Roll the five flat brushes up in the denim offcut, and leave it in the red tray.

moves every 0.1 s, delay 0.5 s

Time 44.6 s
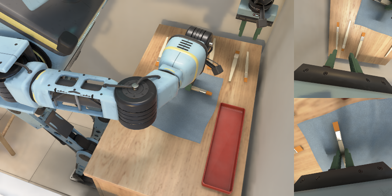C552 R531692409500600501459501409012e487630346 L579656437506599513407501538038e523620483

hold
hold
hold
R500501500
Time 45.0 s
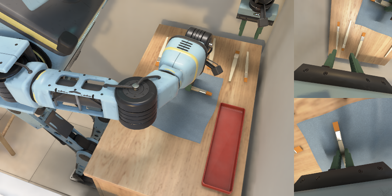C552 R531692409500600501459501409012e487630346 L580656437506599513407501537041e523620482

hold
R500501499
R500501499
hold
R500501500
R500502501
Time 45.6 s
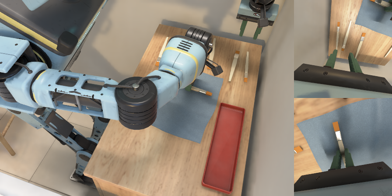C552 R531692409500600501459501409012e487630346 L580656437506599513407501537036e523620482

hold
R500501500
R500501500
hold
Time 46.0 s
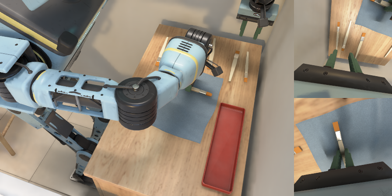C552 R531693409500600501459501409012e487630346 L580656437506599513407501537036e523620482

hold
R500500500500500500515
R500500500500500500513
hold
hold
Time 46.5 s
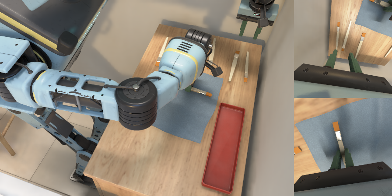C552 R531694409500600501459501409012e487631346 L580656437506599513407501537036e523620482

hold
hold
hold
hold
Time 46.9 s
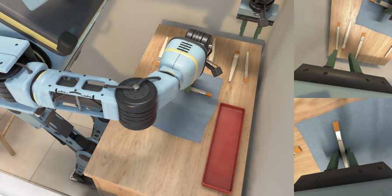C552 R531694409500600501459501409026e487631346 L580656437506599513407501537036e523620482

R500494500
R500487500
R501480501
R502476502500499500504
R503479505500495498500
R504486507501490497500e500490503
R506493509502487496500
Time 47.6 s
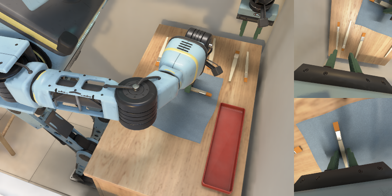C552 R531692409500600501459501409025e487630346 L580656437506599513407501537036e523620482

R508497510502486496500
R509498511502486496500
R509499511502486496500
R509499511502485495500
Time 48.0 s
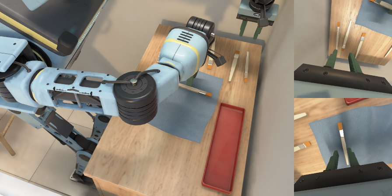C552 R532683411502600501464502407029e487626347 L580656437506599513407501537036e523620482

R508499511502485495505
R508499511502486495500
R508499511502486496500
R508499511502485496500
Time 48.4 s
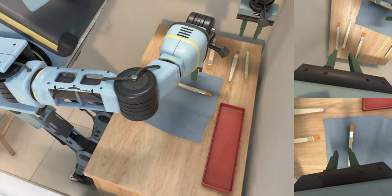C552 R535681415507600505484506401029e488625349 L580656437506599513407501537036e523620482

R507499511502485495500e501500504
R507498511502485495500
R507498510502486495500
R507499510502486496500
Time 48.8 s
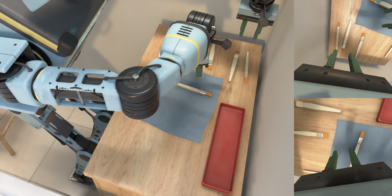C552 R539681420512599510507509401034e488626351 L580656437506599513407501537036e523620482

R507498510502485496504
R508498511502485496500
R508498511502486495500
R508499512503486495500
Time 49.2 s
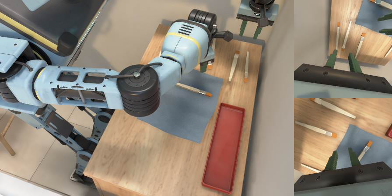C552 R542680425516597516530511405034e489627353 L580656437506599513407501537036e523620482

R508499512503486496500
R507500512502485496500
R507500512502485495500
R507499511502486495500e501501507
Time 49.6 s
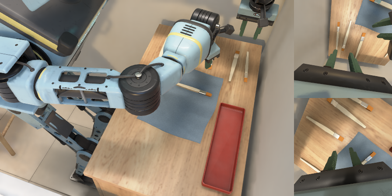C552 R545679430517596523551511415038e489629355 L580656437506599513407501537036e523620482

R507499511502486495500
R508499511502485495500
R508499512502485496505
R508498512502486496500
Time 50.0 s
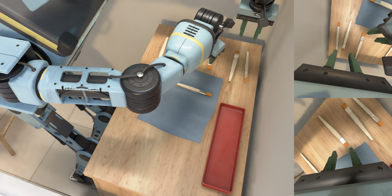C552 R548679435517594530569510428038e490632358 L580656437506599513407501537036e523620482

R507498512502486495500
R507499511502486495500
R507501511502487496500
R506507510501490497500
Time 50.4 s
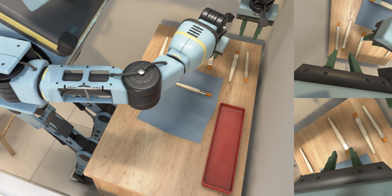C552 R551679440516591537584507446039e490633362 L580656437506599513407501537036e523620482

R504512509501494498503
R503513508
R503512506500499500495
R502507503
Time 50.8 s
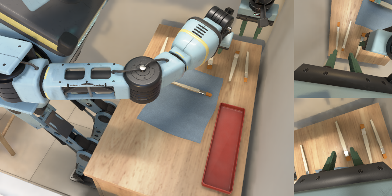C552 R554678445514589543594502465043e490635368 L580656437506599513407501537036e523620482

hold
hold
hold
hold
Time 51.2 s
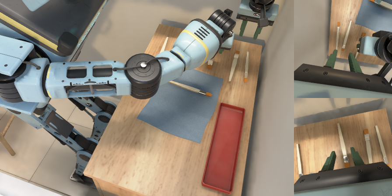C552 R556683449512588545596501473046e490638374 L580656437506599513407501537036e523620482

R500503500
R500506500
R500512500
R500516500
R500514500
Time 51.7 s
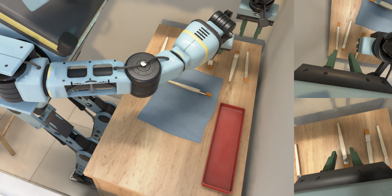C552 R556684449512588545596501473041e490639376 L580656437506599513407501537036e523620482

R500509500
hold
R500501500
hold
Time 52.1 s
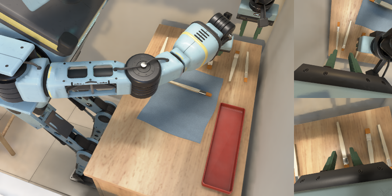C552 R556687449512589545596501473041e490641376 L580656437506599513407501537036e523620482

hold
hold
R500501499501499500500
R499502499
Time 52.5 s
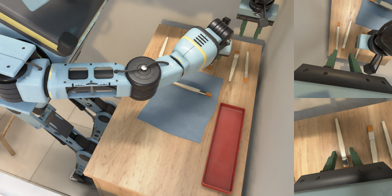C552 R556691449512588545596501473041e490643376 L580656437506599513407501537036e523620482

hold
R500502500
R501502500
R501502500
R500502500
R500503500
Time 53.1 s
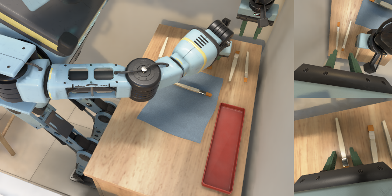C552 R556692449511588546597501474041e490644375 L580656437506599513407501537036e523620482

hold
R500500500
hold
hold
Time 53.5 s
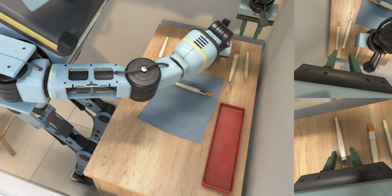C552 R556692449511588546597501474041e489644376 L580656437506599513407501537036e523620482

hold
hold
hold
R501500500500500500460
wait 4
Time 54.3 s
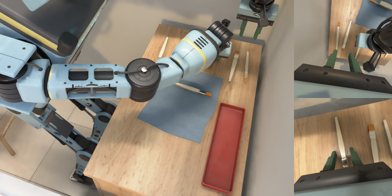C552 R556693449511588546597501474041e489644376 L580656437506599513407501537036e523620482

hold
R500494499
R499487499
R499480498500501500500
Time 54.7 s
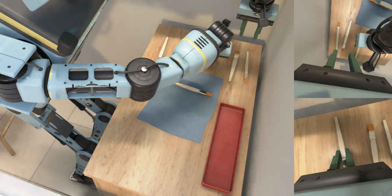C552 R556693449511588546597501474016e489644376 L580656437506599513407501537036e523620482

R498478498500502500500
R496482497500506500500
R495489495500510500500
R495495493500513500500
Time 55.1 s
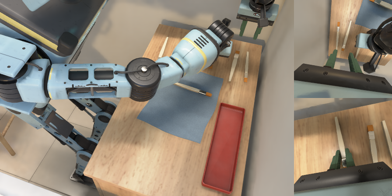C552 R556691449512588546597501474015e489644376 L580656437506599513407501537036e523620482

R493498492500514500500
R492500492500514500500e499494480
R492501491500515501500
R492500491500515501500
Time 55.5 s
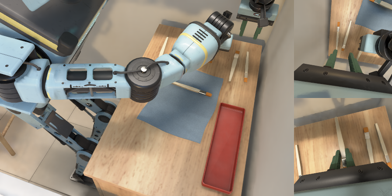C552 R555683448515588545595501468015e490640372 L580656437506599513407501537036e523620482

R492500491500515500500
R491500491500515500500
R490501491500515500500
R491501491500515500500
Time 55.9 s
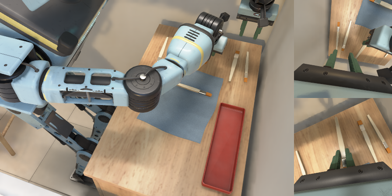C552 R552682444524588541586500448015e490638363 L580656437506599513407501537036e523620482

R491501492500515501500
R491500492500515501500
R491500492500515500500e499492495
R491500491500515500500
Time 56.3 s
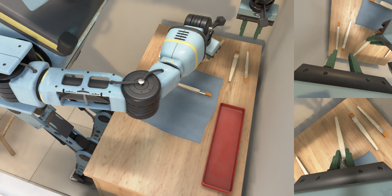C552 R549682440533588534571501430015e490636357 L580656437506599513407501537036e523620482

R492500490499515500500
R492500490500515500500
R491500491500515500500
R491500491500515500500
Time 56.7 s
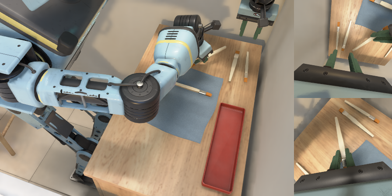C552 R545682437539588526554501416015e489635353 L580656437506599513407501537036e523620482

R490500491500515500500
R491500490499515500500
R490500491499515501500e500495501
R490500491500515501500
